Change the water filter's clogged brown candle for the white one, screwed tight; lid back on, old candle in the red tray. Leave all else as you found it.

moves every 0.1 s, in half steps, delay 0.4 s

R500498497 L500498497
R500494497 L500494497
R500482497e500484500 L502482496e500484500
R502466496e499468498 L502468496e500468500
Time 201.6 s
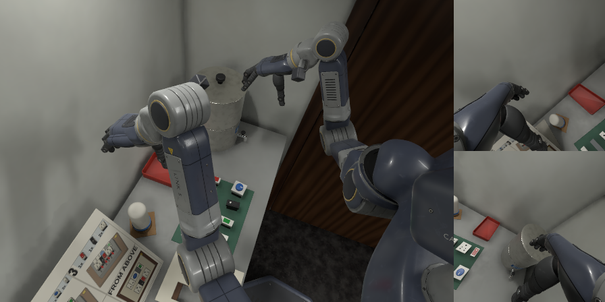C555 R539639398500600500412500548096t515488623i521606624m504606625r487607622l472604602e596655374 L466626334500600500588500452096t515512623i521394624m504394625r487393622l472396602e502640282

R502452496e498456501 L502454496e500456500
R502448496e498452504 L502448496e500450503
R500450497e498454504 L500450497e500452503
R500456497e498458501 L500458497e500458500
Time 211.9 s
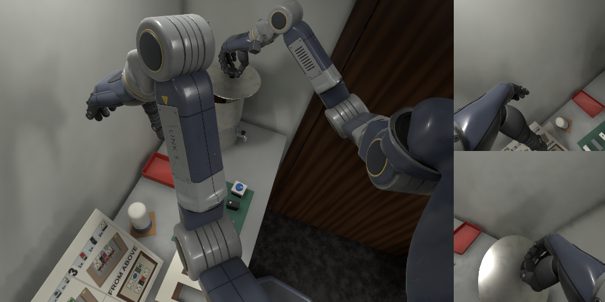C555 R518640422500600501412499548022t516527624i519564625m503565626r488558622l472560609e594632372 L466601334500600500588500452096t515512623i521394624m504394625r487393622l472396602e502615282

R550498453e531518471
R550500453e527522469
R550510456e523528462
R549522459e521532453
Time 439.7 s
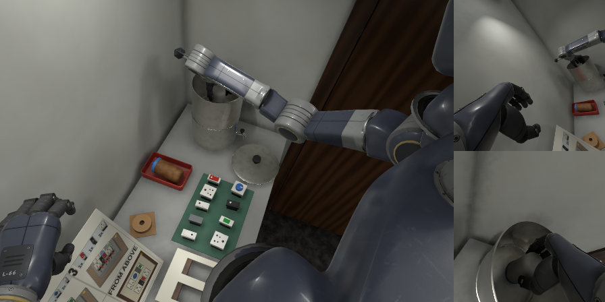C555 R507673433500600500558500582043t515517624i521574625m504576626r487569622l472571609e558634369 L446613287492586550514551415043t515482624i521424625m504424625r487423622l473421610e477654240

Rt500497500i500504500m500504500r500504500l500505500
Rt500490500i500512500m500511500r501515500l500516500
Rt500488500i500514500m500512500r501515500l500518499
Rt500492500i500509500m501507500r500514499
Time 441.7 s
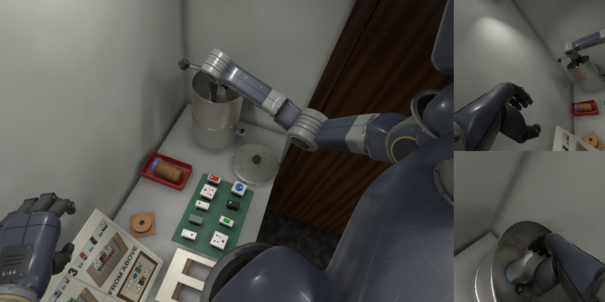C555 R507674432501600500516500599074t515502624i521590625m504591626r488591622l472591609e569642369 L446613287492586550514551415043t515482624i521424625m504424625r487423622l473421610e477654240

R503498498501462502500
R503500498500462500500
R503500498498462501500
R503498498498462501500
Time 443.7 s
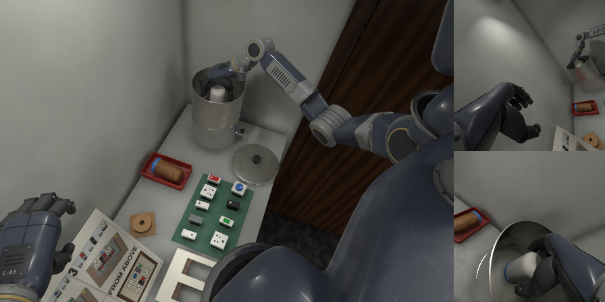C555 R508674431500600499403500525074t515502624i521590625m504591626r488591622l472591609e587643375 L446613287492586550514551415043t515482624i521424625m504424625r487423622l473421610e477654240

R503498498500488500500
hold
hold
Rt500505500i500496500m500496500r500496500l500495501
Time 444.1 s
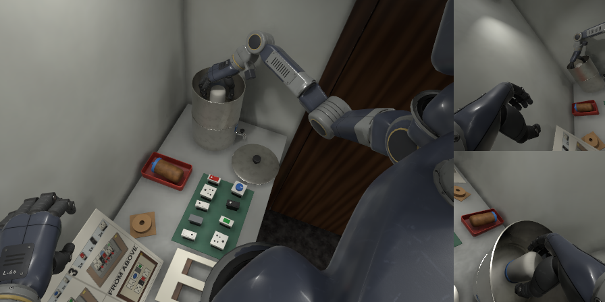C555 R508674430500600500400500500074t515502624i521590625m504591626r488591622l472591609e585639378 L446613287492586550514551415043t515482624i521424625m504424625r487423622l473421610e477654240

Ri500495500m500495500l500495501
Rt500505500m500495500r500496500l500497500
Rt500505500i500495500m500495500r500496500l500501499
Rt500505500i500495500m500495500r500495500l499503498
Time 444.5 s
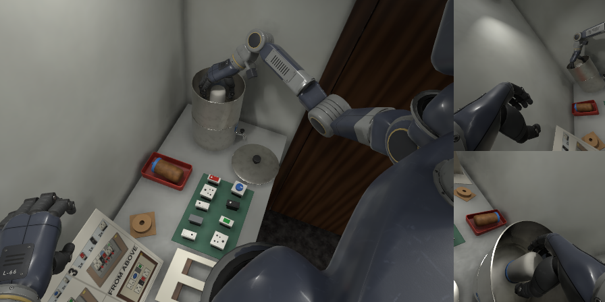C555 R508673430500600500400500497073t515502624i521590625m504591626r488591622l472591609e585638379 L447613287492586550514551415043t515482624i521424625m504424625r487423622l473421610e477654240

Rt500505500i500495500m500495500r500495500l499503498
Rt500504500i500495500m500495500r500495500l499508498
Rt500504500i500495500m500494500r500495500
Rt500504500i500495500m500494499r500495500
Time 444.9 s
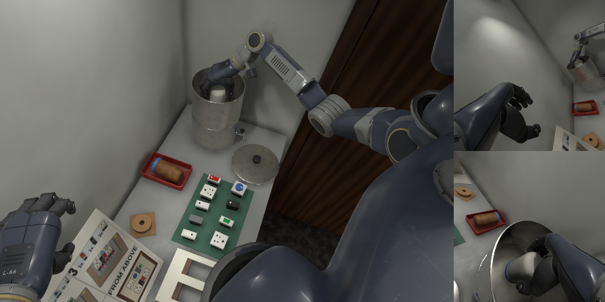C555 R508673430501600500400500497060t515509624i521584625m504584626r488586622l473583611e585638379 L446613287492586550514551415043t515482624i521424625m504424625r487423622l473421610e477654240

Rt500504500i501495500m500499499r500495500
Rt500499500i500498500r500495500
Rt501514498i500493499m500495499r500495500
Rt502529493i499486497m500490498l500499500
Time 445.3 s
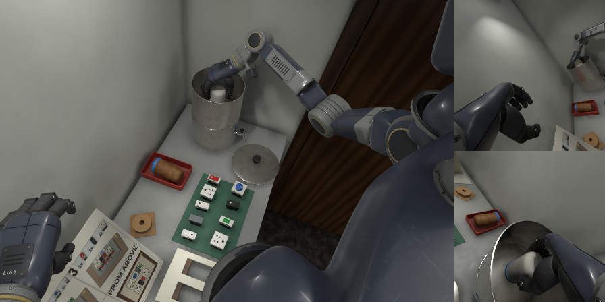C555 R508673430500600500400500497049t515514624i520577625m504578626r488579622l472589609e585638379 L446613287492586550514551415043t515482624i521424625m504424625r487423622l473421610e477654240

Rt503540488i499480495m500487497l500498501
Rt503538488i499480495
Rt503538487i500478494m500485496r500497500l500498501
Rl500499500
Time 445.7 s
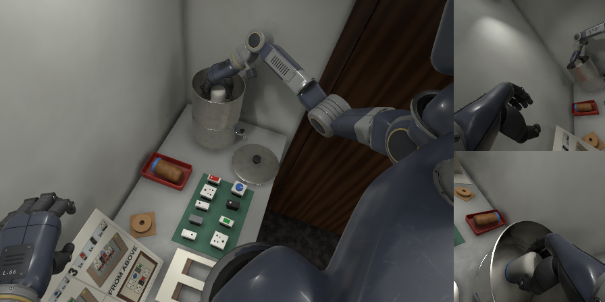C555 R508673430501600500400501497046t515516624i521575625m504578625r488573622l472590609e584638379 L446613287492586550514551415043t515482624i521424625m504424625r487423622l473421610e477654240

Rr500494498
Rr500494498l500501500
Rt502534490i499480495m501486497
R500498500500508500500t501527493i499484496m501488497r500498500l500504499
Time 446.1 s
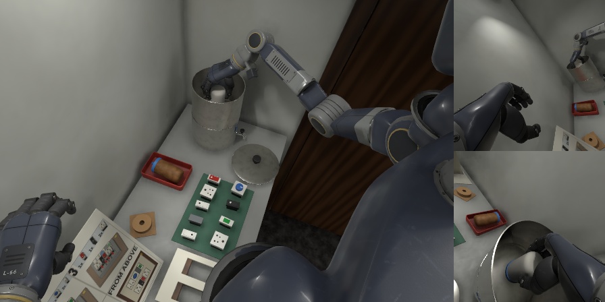C555 R509674430500600500400500497044t516518624i521575625m504578625r488572622l472588610e585638379 L447613287492586550514551415043t515482624i521424625m504424625r487423622l473421610e477654240

R500498500500518500500
R500498500501528502500t501530492i499483496r501498500
R499498498501536502500t501528493i499484497m500489498r501497499
R500498497500538500500
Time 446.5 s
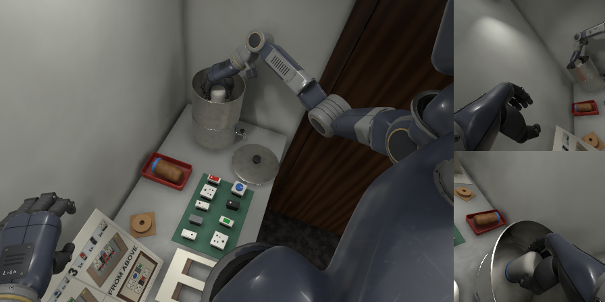C555 R508673430501600499400501498044t516518624i522575625m504577625r487570621l472587610e585638379 L447613287492586550514551415043t515482624i521424625m504424625r487423622l473421610e477654240

R500498497500538500500
R502500499500538500500
R502500499500538500500e506512488
R502500499500540500500
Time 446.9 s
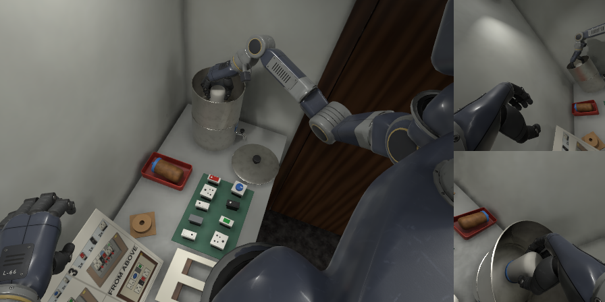C555 R508673430500600500401500517044t515517624i522575625m504577625r488570622l473589609e586642376 L446613287492586550514551415043t515482624i521424625m504424625r487423622l473421610e477654240

R502500499500540500500t502532492i499482496m500487497
R502500499502538499500t502530492i498483496
R502500499502538499500t502533490i498481495
R502500499500540500500t501528493i499484496m501488497
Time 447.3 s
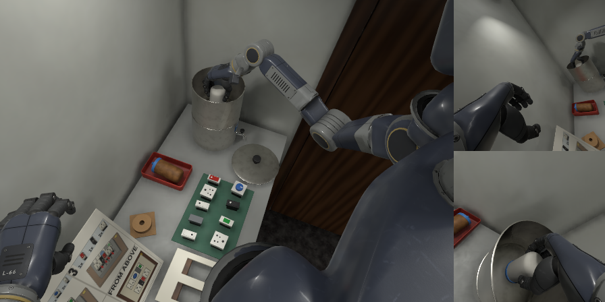C555 R508674431500600500412500548044t515517624i522575626m504577626r488570621l473589609e587645372 L446613287492586550514551415043t515482624i521424625m504424625r487423622l473421610e476654240

R502500499500540500500t502531492i499482496m501487497
R503500500500538500500t502535489i499480495m501486496
R503500500500538500500t503539487i499478494m500485496r500496499
R503500500500538500500
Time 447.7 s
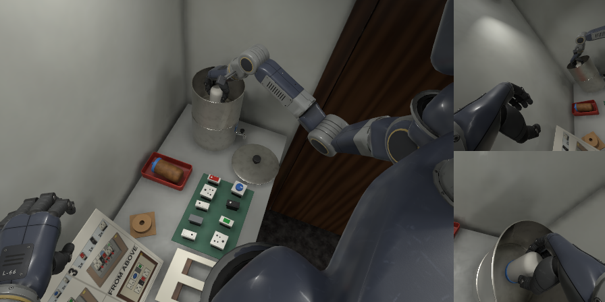C555 R507674431500600500430500571044t515518624i521575625m504577626r488570622l473589609e586648370 L446613287492586550514551415043t515482624i521424625m504424625r487423622l473421610e477654240

R503500500500540500500
R503500500500540500500
R503500500500538500500t502534489i499479495m501486496
R503502500500538500500t502538487i499477494m501485496r501496499
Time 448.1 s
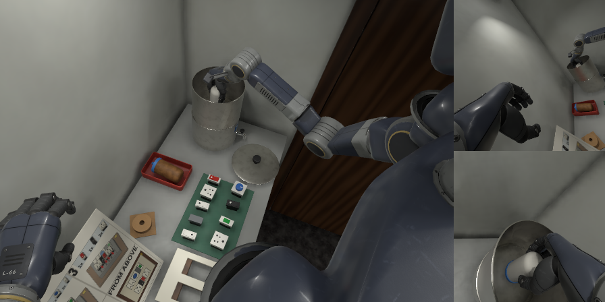C555 R507674431500600500454500589044t515518624i521575625m504577626r487570621l473589609e583648368 L446613287492586550514551415043t515482624i521424625m504424625r487423622l473421610e477654240

R503502500500538500500
R503502500499538498500
R503502500499540498500
R503502500500540500500e472478509
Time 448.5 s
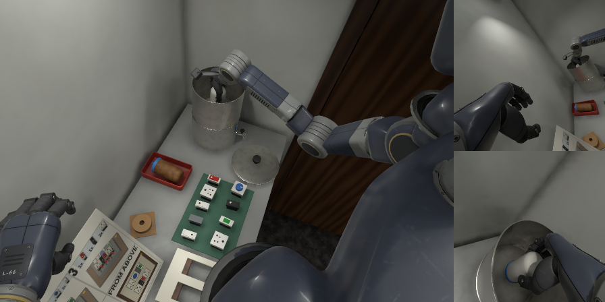C555 R507674432500600500482500598044t515518624i521575625m504577626r487570621l473589609e578647367 L446613287492586550514551415043t515482624i521424625m504424625r487423622l473421610e477654240

R506502501500538500500
R504502499500538500500
R504502499500538500500
R504502499499538498500
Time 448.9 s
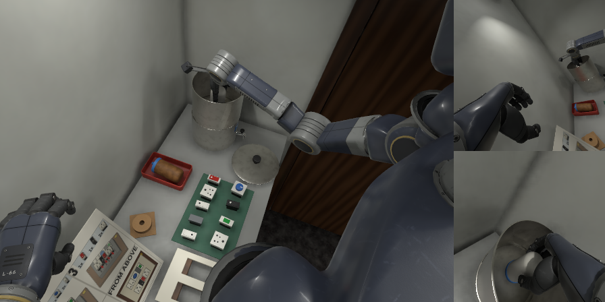C555 R507674432500600500512500599044t515518624i521575625m504577626r487570621l473589609e572644368 L446613287492586550514551415043t515482624i521424625m504424625r487423622l473421610e477654240

R504502499499538498500
R504502499500532500500
R504502499500522500500
hold
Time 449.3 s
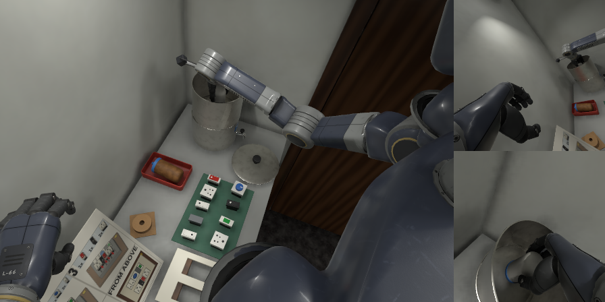C555 R507674432500600500536500593044t516518624i521575625m504577626r487570621l473589609e565640369 L446613287492586550514551415043t515482624i521424625m504424625r487423622l473421610e477654240

R503502498500502500500
hold
hold
Rt500520496i500488498m501492498r500498500
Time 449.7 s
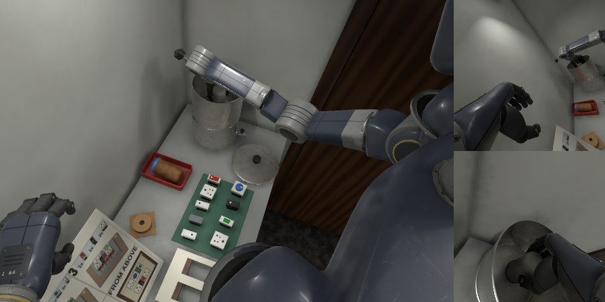C555 R507674433500600500558500582044t516518624i521575625m504577626r487570621l473589609e559635370 L446613287492586550514551415043t515482624i521424625m504424625r487423622l473421610e477654240

Rt499500500i500499500m500499500r500499500
Rt500499500i500501500m500501500r500502500l500501500
Rt500498500i499503500m500503500r500503500l500503499
Rt500497500i499504500m500504500r500504500l500504498
Rt499492500i500507500m500507500r500512500l500508497
Rt499486500i500515500m500512500r500518500l500508497
R503498500t500490500i500510500m500508500l500507497
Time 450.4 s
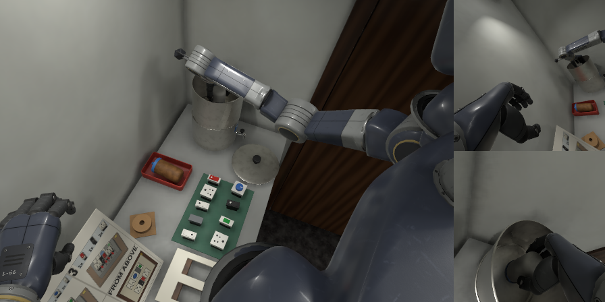C555 R508674433500600500558499581048t516515624i521577626m504579626r487571622l473589609e559634369 L446613287492586550514551415043t515482624i521424625m504424625r487423622l473421610e477654240

Rt500495500l499505498
Rl499502499
Rr500501500l500499501
Rl500497501
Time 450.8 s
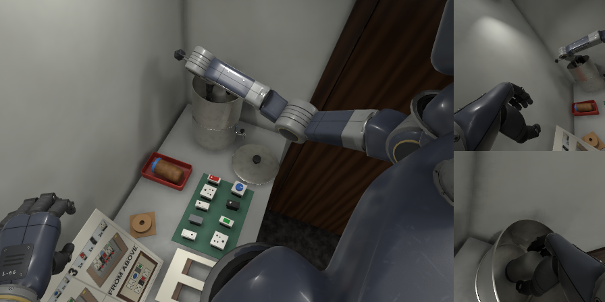C555 R508674432500600500558500582070t515505625i521589626m504589626r487586622l473597606e559635369 L446613287492586550514551415043t515482624i521424625m504424625r487423622l473421610e477654240

Ri501500500l500496502
Rl500496502
hold
R502498499500496500500
R503498498500488500500
R503500498500478500500
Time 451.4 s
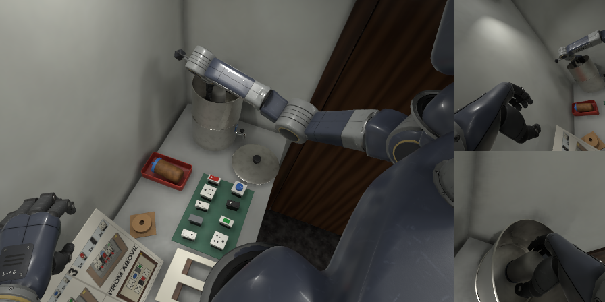C555 R508674433500600500558500582074t515502624i521591626m504591626r487591622l472595607e559635369 L446613287492586550514551415043t515482624i521424625m504424625r487423622l473421610e477654240

R502500499500470500500
R502498499498464501500
R502498499498462501500
R500498497500460500500
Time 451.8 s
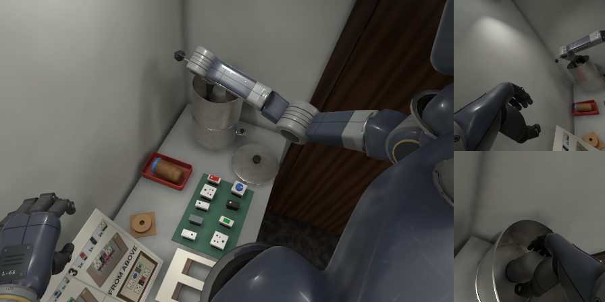C555 R507674432501600500552500585074t515502624i521591626m504591626r487591622l472593608e560636369 L446613287492586550514551415043t515482624i521424625m504424625r487423622l473421610e477654240

R502498496500460500500
R503498498500462500500
R502500499501462502500
R503500500501462502500
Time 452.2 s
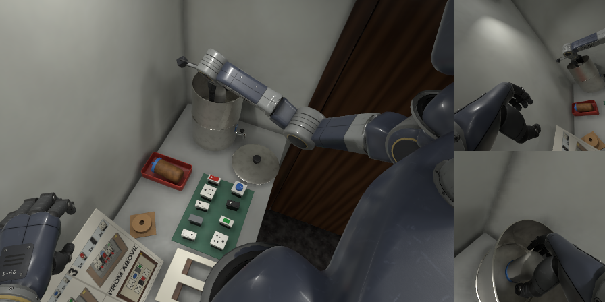C555 R507674432500600500527500596074t515502624i521591626m504591626r487591622l472593608e566641369 L446613287492586550514551415043t515482624i521424625m504424625r487423622l473421610e477654240

R504498499498462501500
R503498498498462501500e529506505
R503498498500462500500
R503500498500462500500
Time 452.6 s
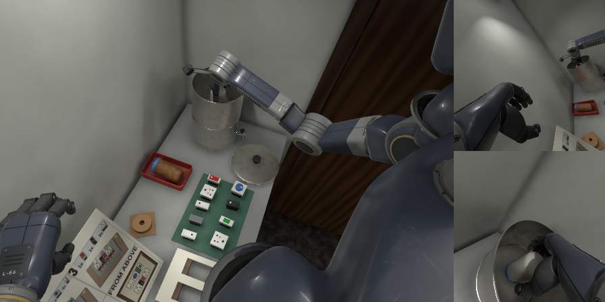C555 R507674432500600500498500600074t515502624i521591626m504591626r487591622l472593608e573645368 L446613287492586550514551415043t515482624i521424625m504424625r487423622l473421610e477654240

R502500496498460501500
R502498496500460500500
R503498498501462502500
R503498498500462503500
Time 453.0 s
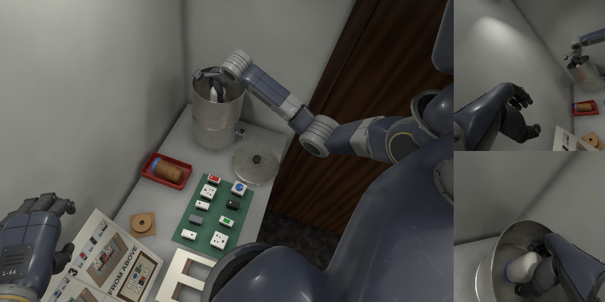C555 R507674432501600500473500596074t515502624i521591626m504591626r487591622l472593608e579647368 L446613287492586550514551415043t515482624i521424625m504424625r487423622l473421610e477654240

R503498498498462501500
R503498498500462500500
R503498498500462500500
R504498499500462500500
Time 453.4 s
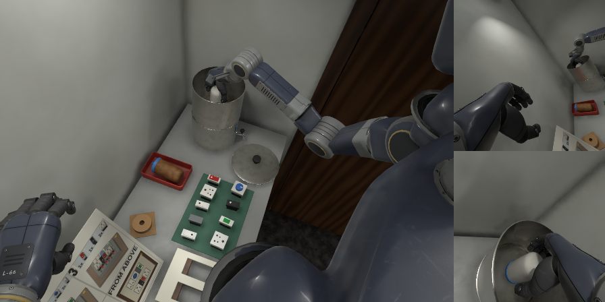C555 R507674431500600500442500582074t515502624i521591626m504591626r487591622l472593608e583648368 L446613287492586550514551415043t515482624i521424625m504424625r487423622l473421610e477654240

R504498499500462500500
R504500499500462500500
R504500499498460501500
R503498498498460501500
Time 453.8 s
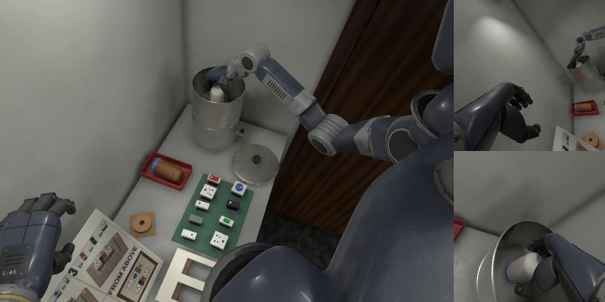C555 R507674431501600500421501562074t515502624i521591626m504591626r487591622l472593608e586647370 L446613287492586550514551415043t515482624i521424625m504424625r487423622l473421610e477654240

R503498498500462500500
R503498498500462500500
R504498499500462500500
R504498499500466500500
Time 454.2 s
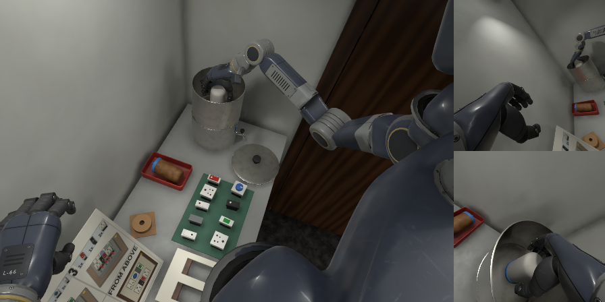C555 R508674431500600499407501536074t515502624i521591626m504591626r487591622l472593608e587645373 L446613287492586550514551415043t515482624i521424625m504424625r487423622l473421610e477654240

R502498499501474502500
R502498499500484500500
R503498500500494500500
hold
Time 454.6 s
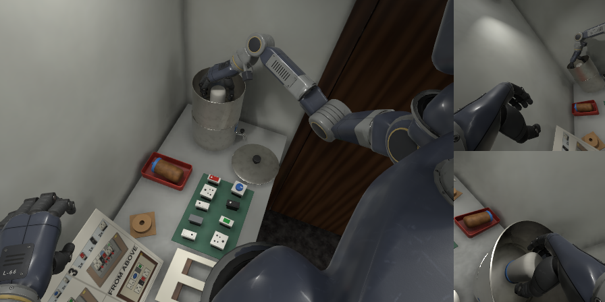C555 R508674430501600500401501511074t515502624i521591626m504591626r487591622l472593608e586640377 L446613287492586550514551415043t515482624i521424625m504424625r487423622l473421610e477654240

hold
Rt500505500i500496500m500495500r500495500l500495501
hold
Ri500496500m500495500r500495500l500494501
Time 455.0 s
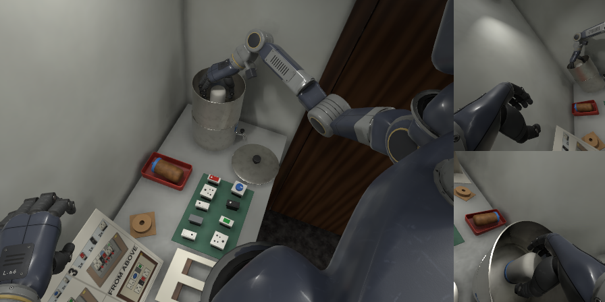C555 R508674431501600500400501497074t515502624i521591626m504591626r487591622l472593608e584638379 L446613287492586550514551415043t515482624i521424625m504424625r487423622l473421610e477654240

Rt500504500i500496500m500495500r500495500l500494500
Rt500504500i500496500m500495500r500495500
Rt500504500i500496500m500494500r500495500l500496500
Rt500504500i500496500m500494500r500495500l500495500
Rt500504500i500495500m500494500r500495500l500495500
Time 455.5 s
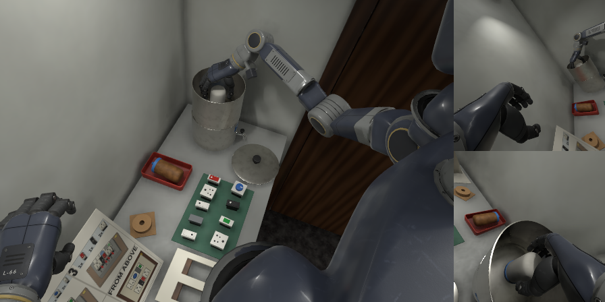C555 R508674431501600500400501498065t515507624i521587626m504586626r487586622l472587609e584638379 L446613287492586550514551415043t515482624i521424625m504424625r487423622l473421610e477654240

Rt500504500i500495500m500494499r500495500l500496500
Rt500504500i500495500m500497500r500495500l500495500
Rt500499500i500494500m500499500r500495500l500495500
Ri500494500r500495500l500495500
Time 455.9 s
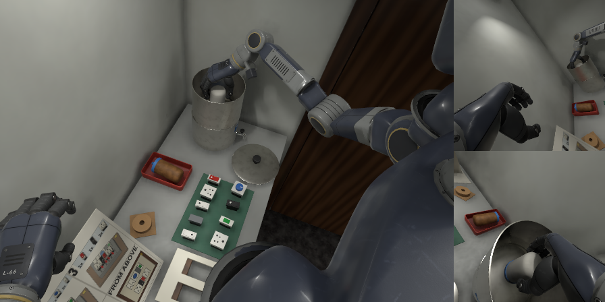C555 R508674431501600500400501498054t515511624i521582626m504579626r487580622l472580609e584638379 L446613287492586550514551415043t515482624i521424625m504424625r487423622l473421610e477654240

Rt500502500i500499500m500498499r500496500l500498500
Rt501517498i499492498m500494498
Rt502532493i499485496m500491497
R503498498t503541488i499479494m500488497
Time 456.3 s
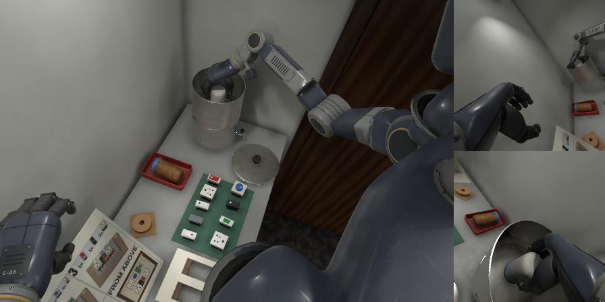C555 R508674431501600500400501498049t515513625i521576626m504577626r487573622l472573609e584638379 L446613287492586550514551415043t515482624i521424625m504424625r487423622l473421610e477654240

Ri499479494m500487496
Rt503540487i499477493m501485496r500498500l500498500
hold
Ri499476493
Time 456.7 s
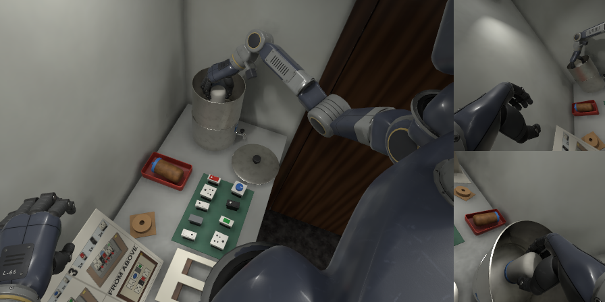C555 R508674431501600500400501498045t515515624i521574625m504576625r487569622l472571609e584638379 L447613287492586550514551415043t515482624i521424625m504424625r487423622l473421610e477654240

Rr501494498
hold
hold
R500498497
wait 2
R500498497500508500500
R500498497500516500500
R499498498498526501500r500496499e514512492
R500498500501536502500
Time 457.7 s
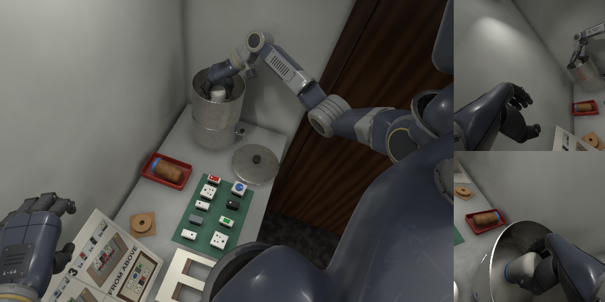C555 R508674430501600500400501498044t516516624i521574625m504576626r488567621l472570609e584638379 L447613287492586550514551415043t515482624i521424625m504424625r487423622l473421610e477654240

R500498500501540502500
R500498500500538500500
R500498500500538500500
R500498500500540500500
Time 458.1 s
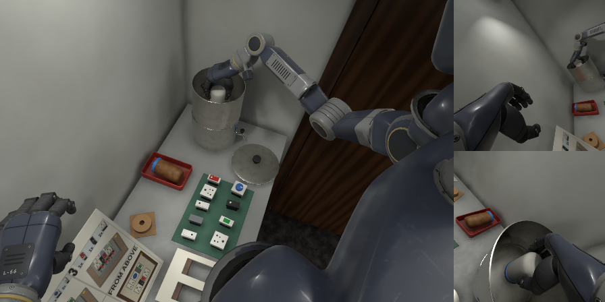C555 R508674431501600499401501513044t516516624i521574625m504575626r488567621l472570609e586640378 L447613287492586550514551415043t515482624i521424625m504424625r487423622l473421610e477654240

R502498499500540500500
R502498499500538500500
R502498499502538499500
R500498500502538499500
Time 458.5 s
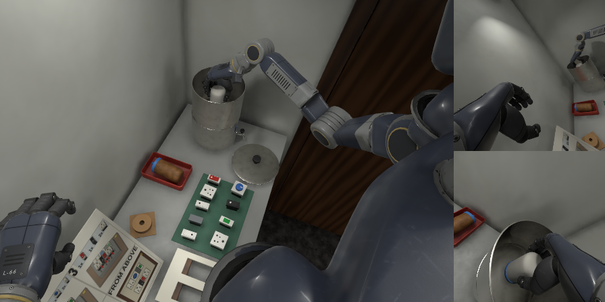C555 R508674431500600499409501541044t516516624i521574625m504576626r487567621l472570609e588644374 L446613287492586550514551415043t515482624i521424625m504424625r487423622l473421610e477654240

R500498500501538502500
R502498499501540502500
R500500500500540500500
R500500500500538500500t501540487
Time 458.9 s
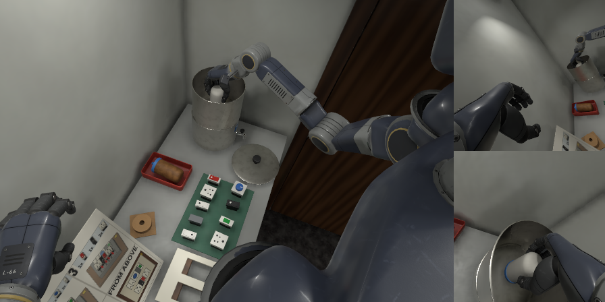C555 R507674431501600500425501566044t516516624i521574625m504576626r487567621l472570609e587647371 L446613287492586550514551415043t515482624i521424625m504424625r487423622l473421610e477654240

R500500500500538500500
R500500500500538500500
R501500502500538500500
R503500500500540500500
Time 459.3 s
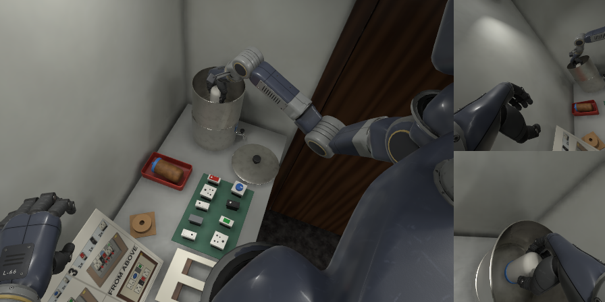C555 R507674431500600500448500585044t515516624i521574625m504576626r487567621l472570609e584648368 L447613287492586550514551415043t515482624i521424625m504424625r487423622l473421610e477654240

R502500499502540499500
R502500499502538499500
R504500499500538500500e476484508
R504500499500538500500
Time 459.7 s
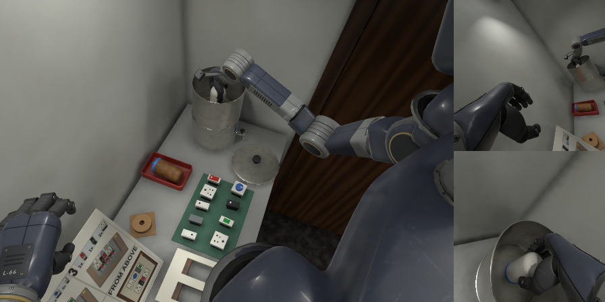C555 R507674432500600499474501597044t514516624i521574625m504576626r487568621l472570609e579647368 L446613287492586550514551415043t515482624i521424625m504424625r487423622l473421610e477654240

R504500499500540500500
R504500499500540500500t504540487
R504500499500538500500
R504500499500538500500
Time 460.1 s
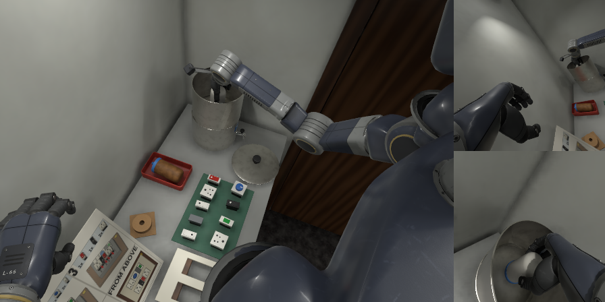C555 R507674432500600500500500600044t514516624i521574625m504576626r487568622l472570609e574645368 L446613287492586550514551415043t515482624i521424625m504424625r487423622l473421610e477654240

R504500499499538498500
R504500499499538498500
R504500499500530500500
R505500496500522500500
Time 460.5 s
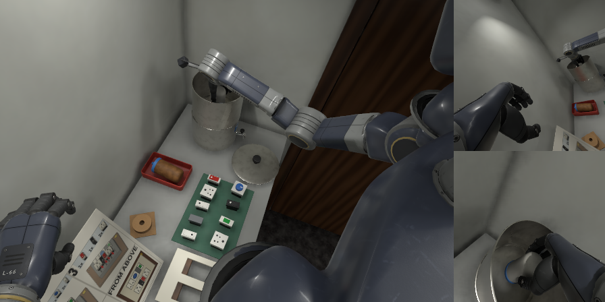C555 R507674432500600500533500595044t515516624i521574625m504576626r487568621l472570609e567641369 L446613287492586550514551415043t515482624i521424625m504424625r487423622l473421610e477654240

R505500496500512500500
hold
hold
Rt501521496i500488498m500492498r500498500
